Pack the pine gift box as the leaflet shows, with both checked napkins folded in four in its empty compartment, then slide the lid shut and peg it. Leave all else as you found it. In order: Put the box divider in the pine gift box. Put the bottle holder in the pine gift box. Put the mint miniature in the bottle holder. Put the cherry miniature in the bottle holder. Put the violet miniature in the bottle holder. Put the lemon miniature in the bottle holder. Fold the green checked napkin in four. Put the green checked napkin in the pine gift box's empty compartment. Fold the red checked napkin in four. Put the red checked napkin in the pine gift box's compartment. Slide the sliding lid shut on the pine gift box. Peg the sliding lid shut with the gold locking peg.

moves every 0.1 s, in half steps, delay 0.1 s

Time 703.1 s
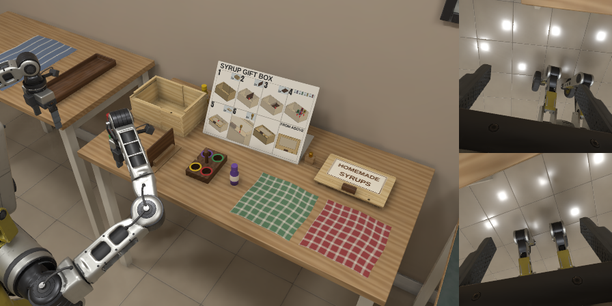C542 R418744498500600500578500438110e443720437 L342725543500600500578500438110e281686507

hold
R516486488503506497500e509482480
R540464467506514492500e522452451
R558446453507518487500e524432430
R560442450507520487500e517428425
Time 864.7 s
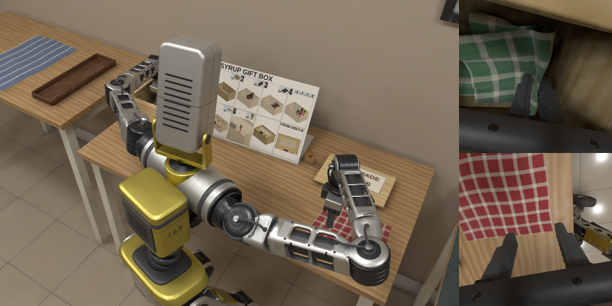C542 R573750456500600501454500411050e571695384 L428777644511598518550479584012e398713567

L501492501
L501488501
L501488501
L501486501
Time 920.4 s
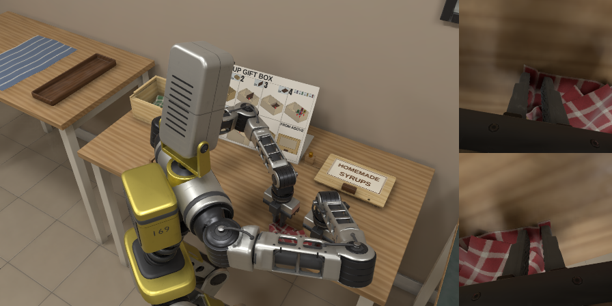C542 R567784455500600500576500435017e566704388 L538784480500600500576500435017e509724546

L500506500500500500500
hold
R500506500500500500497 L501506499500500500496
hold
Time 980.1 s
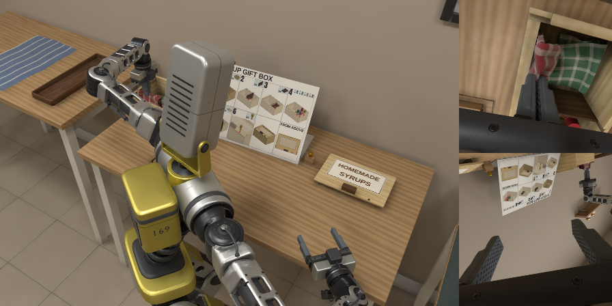C542 R557745440475504597403500475090e528711339 L412752620500600501550499587003e391691551

L515484524503500497500
L518482527504500499500
L516482526504500499500
L516482529504500499500
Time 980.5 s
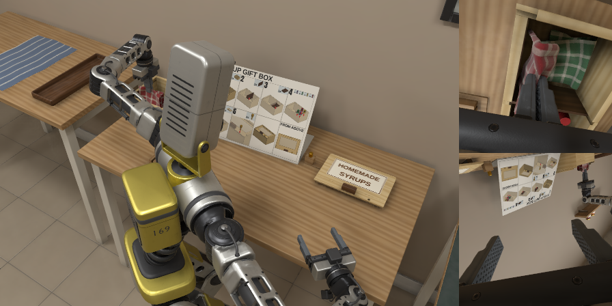C542 R557745440475504597403500475090e528711339 L414749624501600502550497586003e393692554

L518484530506500497500
L522490534507500496500
L523496539510500493500
L522502540510500493500
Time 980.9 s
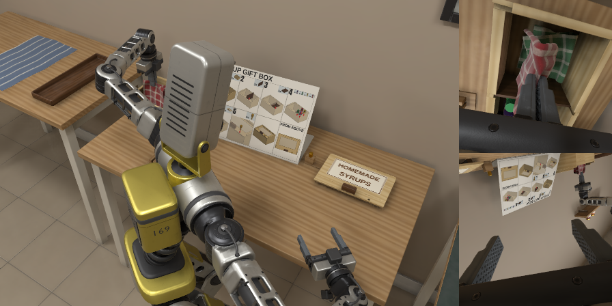C542 R557745440475504597403500475090e528711339 L418746631503600506550493586003e397693558

L522502540511500495500
L523500539511500495500
L522500537511500495500
L516504529507500496500
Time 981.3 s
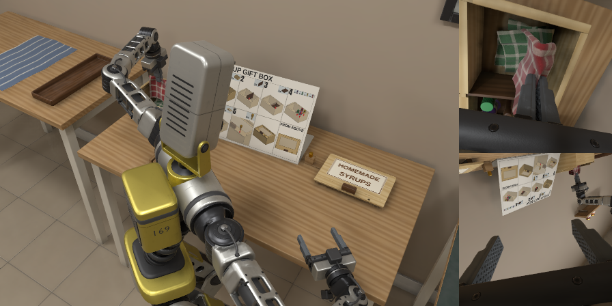C542 R557745440475504597403500475090e528711339 L423746640508599514550484585003e400695562

L514510520506500497500
L510512516
L508512514501500499500
hold
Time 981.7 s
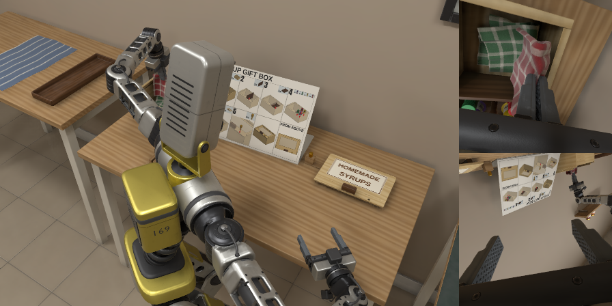C542 R557745440475504597403500475090e528711339 L426747645510598518549479584003e403697565

hold
L500500500
hold
hold
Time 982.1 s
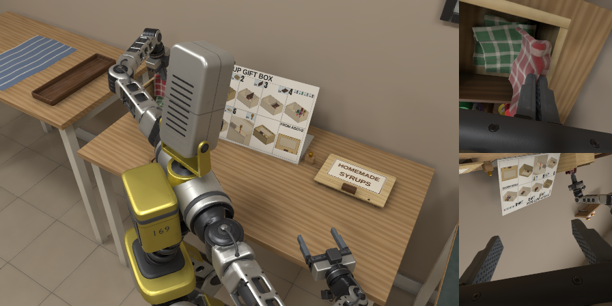C542 R557745440475504597403500475090e528711339 L427748646511598518549479584003e404698566

hold
hold
hold
hold
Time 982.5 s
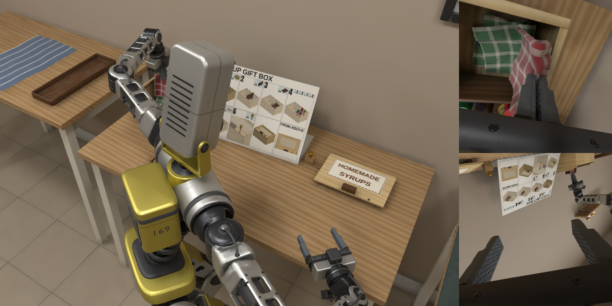C542 R557745440475504597403500475090e528711339 L427748646511598518549479584003e404698566

hold
hold
hold
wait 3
L500506500
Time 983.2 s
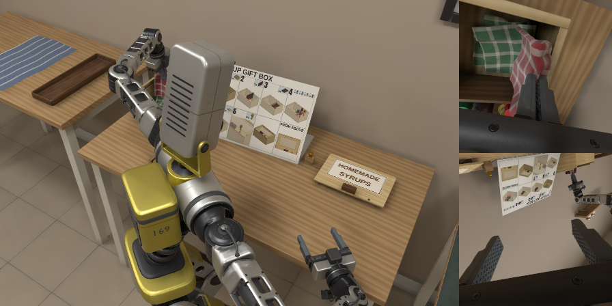C542 R557745440475504597403500475090e528711339 L427748646511598518549479584003e404698566

L500514500
L499516499
L497514497
L496514493
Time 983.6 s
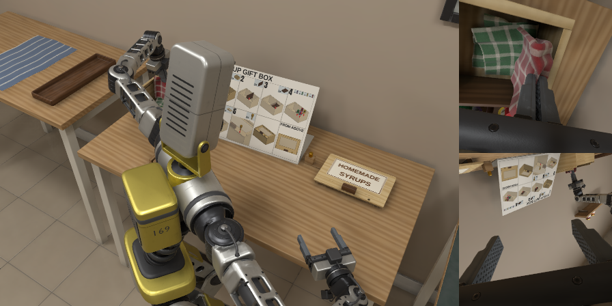C542 R557745440475504597403500475090e528711339 L427751646511598518549479584003e404698566

L495516489499500501500
L492514486
L492514486496500501500
L493514487496500501500
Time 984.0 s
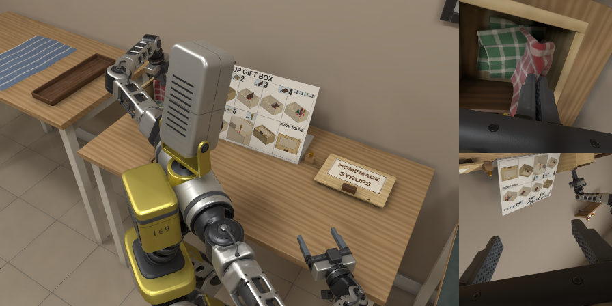C542 R557745440475504597403500475090e528711339 L425754643510598517549480585003e402698564

L495516489
L492518486497500503500
L489518483496500501500
L489520483496500501500
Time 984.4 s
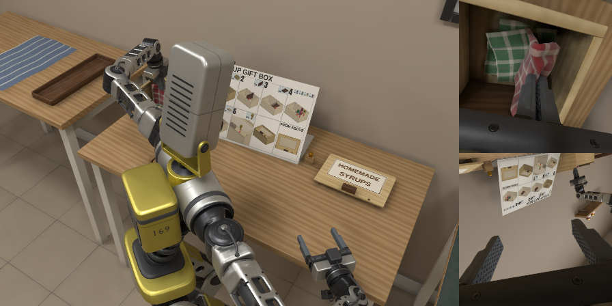C542 R557745440475504597403500475090e528711339 L424758640508599514550483585003e401697563

L489520483496500501500
L491520481496500504500
L491520481496500504500
L489520483496500501500
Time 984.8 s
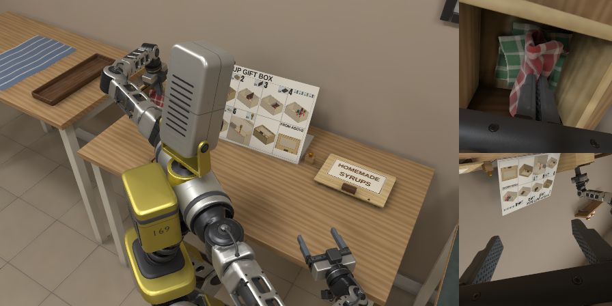C542 R557745440475504597403500475090e528711339 L421762636506599511550487585003e399697561

L489520483496500501500
L489518483494500503500
L489518483
L489518483496500504500
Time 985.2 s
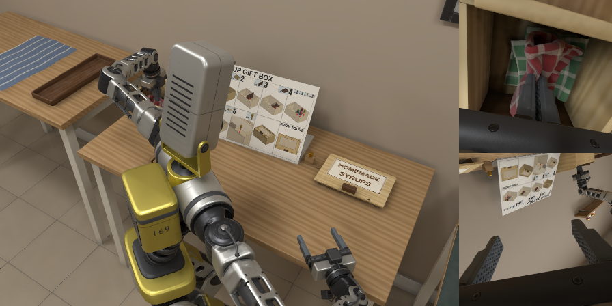C542 R557745440475504597403500475090e528711339 L419767632505600508550491586003e398696560

L489520483496500504500
L490520484494500503500
L492520486494498503500
L492520486494500503500
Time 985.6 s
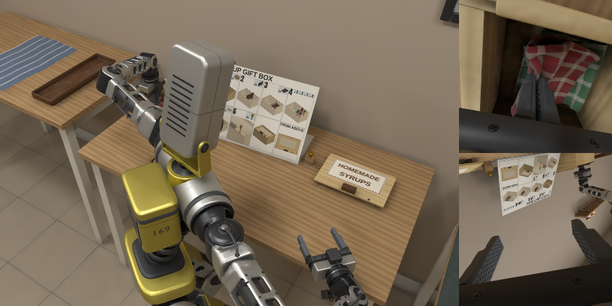C542 R557745440475504597403500475090e528711339 L417771629503600504550495586003e397696559

L492522486494500503500
L493518487
L496514490499500501500
L496510490499500501500
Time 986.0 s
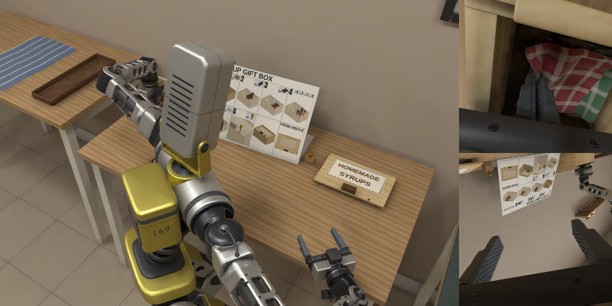C542 R557745440475504597403500475090e528711339 L415775626501600501550498586003e397696560

L496512493
L496508496499500501500
hold
hold
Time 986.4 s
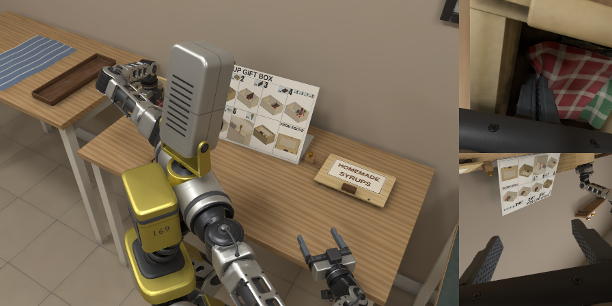C542 R557745440475504597403500475090e528711339 L414777625500600500550500586003e397696559

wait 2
L500500500500500500514
L500500500500500500504
L500500500500500500495
hold
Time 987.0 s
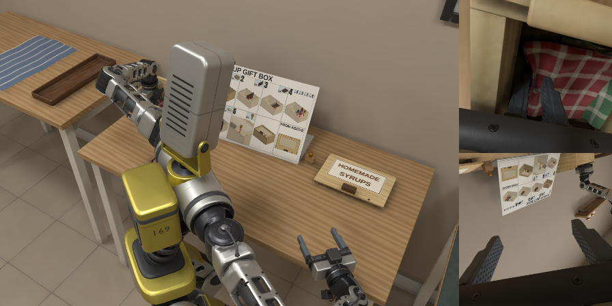C542 R557745440475504597403500475090e528711339 L414777625500600500550500586004e397696559

hold
hold
L500500500500500500504
hold
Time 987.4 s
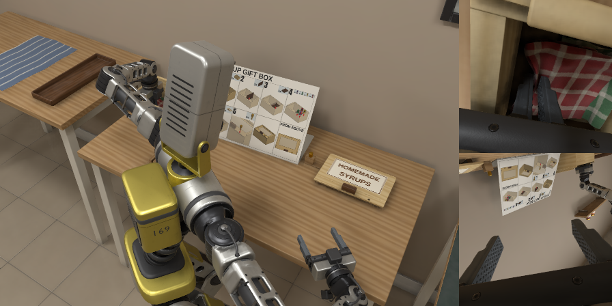C542 R557745440475504597403500475090e528711339 L414777625500600500550500586013e397696559

L500498500
L500494497
L499488496
L497486494
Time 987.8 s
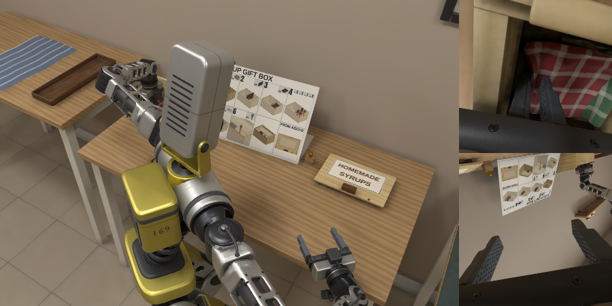C542 R557745440475504597403500475090e528711339 L415776624500600500550500586012e397696559

L496486496
L497484497
L499480499
L499478499
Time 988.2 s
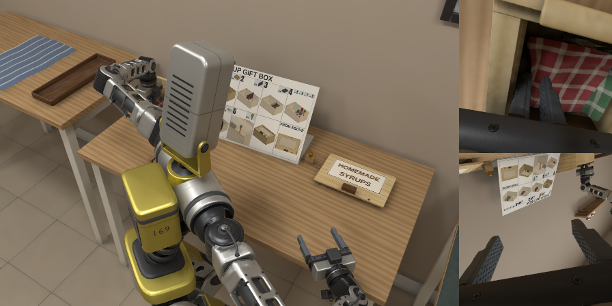C542 R557745440475504597403500475090e528711339 L414773623500600500550500586012e395695558

L500478500
L503470503
L507460504
L507456504
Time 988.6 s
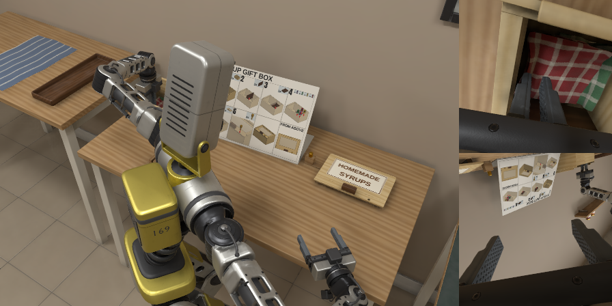C542 R557745440475504597403500475090e528711339 L414767624500600500550500586012e395693557

L507458504
L508458506
L510458504500500500514
L520458498
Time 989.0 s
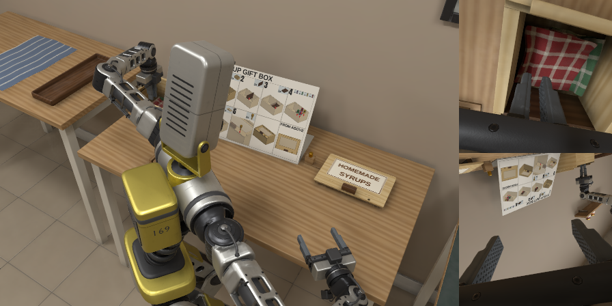C542 R557745440475504597403500475090e528711339 L416757625500600500550500586012e395691556

L531458489500500500523
L539460485
L536464485
L521480491
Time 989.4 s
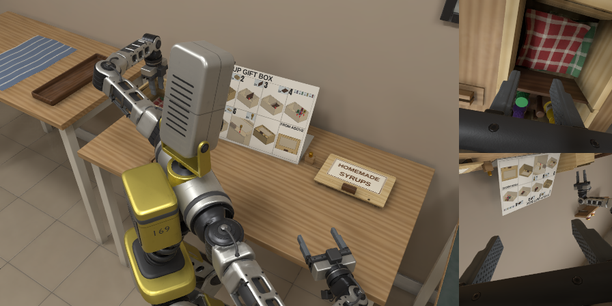C542 R557745440475504597403500475090e528711339 L423748623500600501551500586040e396689556

L506494497
hold
hold
hold
Le496516501
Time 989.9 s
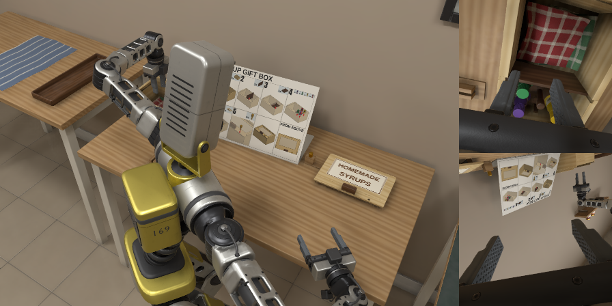C542 R557745440475504597403500475090e528711339 L424746622500600501550500586040e396688556

Le494530503
Le493534504
Le493532504
Le496528504
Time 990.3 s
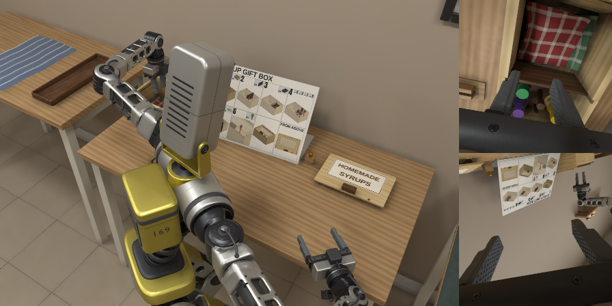C542 R558745440475504597403500475090e527712339 L424746622500600500551500586040e395693556

L513500485e493522498
L538494456
L555490430
L563488421
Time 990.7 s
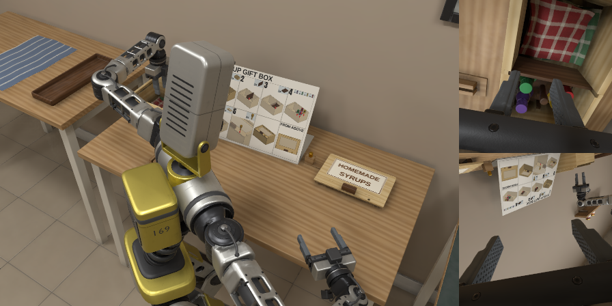C542 R557745440475504597403500475090e528711339 L428746618500600501551500586040e392697555

L565488424
L568488427e497502497
L572492428
L575494428
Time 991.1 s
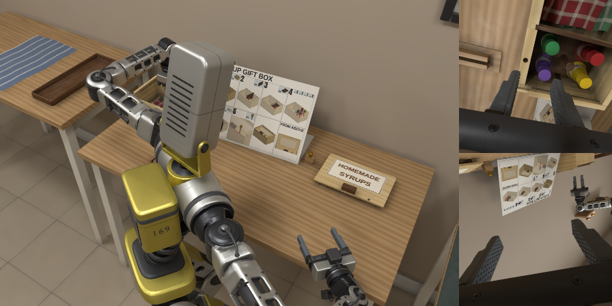C542 R557745440475504597403500475090e528711339 L442743601499600501551499586040e390696552

L575496431
L575498437497500497500
L579500441496500496500
L585500444496500496500e546520548
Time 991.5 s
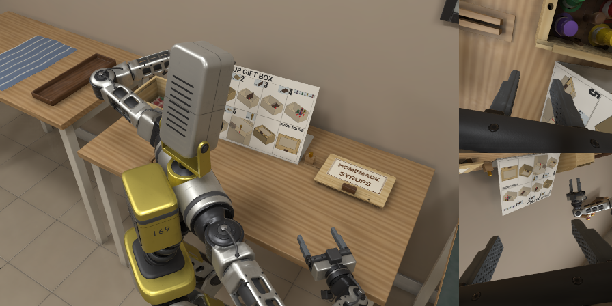C542 R557745440475504597403500475090e528711339 L459742586500600501550499586040e394696556

L585500444496500496500
L583502442497500494500
L583504442497500494500
L588504444
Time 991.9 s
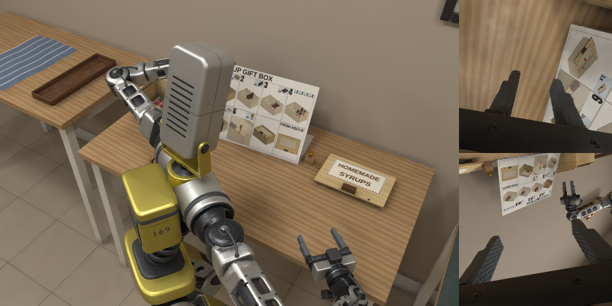C542 R557745440475504597403500475090e527712339 L477742574503600499550500586040e405701567

L587506447497500497500
L587506450497500494500
L573504458497500494500
L543502475e549512514
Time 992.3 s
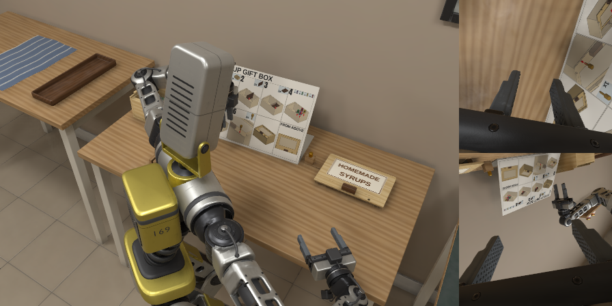C542 R558745440475504597403500475090e527711339 L496744562506600497550500586040e425709577

L519502488
L511502492
L513502490499500499500
L514500492
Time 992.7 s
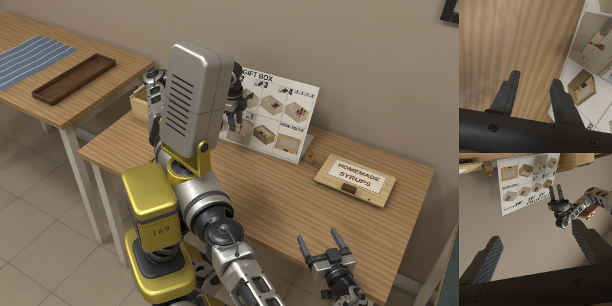C542 R557745440475504597403500475090e528711339 L502744558507600496550500586040e432711579

L513500493
L513502490e513492505
Re500502500 L513502490e507476502
Re500504500 L514500492e504470502
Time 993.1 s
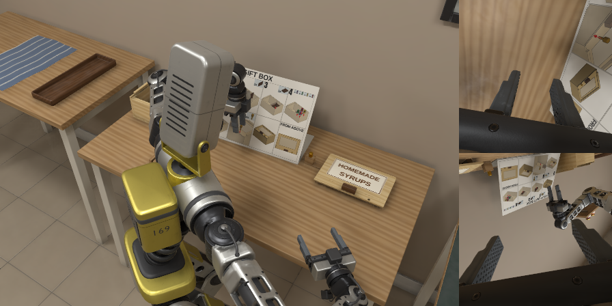C542 R557745440475504597403500475090e528711339 L505744556508600496550500586040e436711580

Re499504499 L514500492499502499500e506468500
L516502488e504462499
L514502489e503456497
L513500490499500499500e503448494
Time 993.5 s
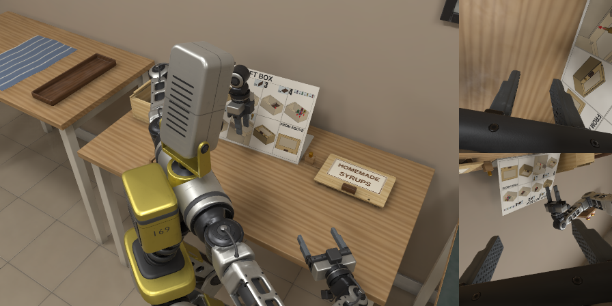C542 R557745440475504597403500475090e528711339 L509745554508600495551500586040e437704580

L517500489e507436490
L521502488e516430488
L523504489500498500500e520438486
L524502488e523446486
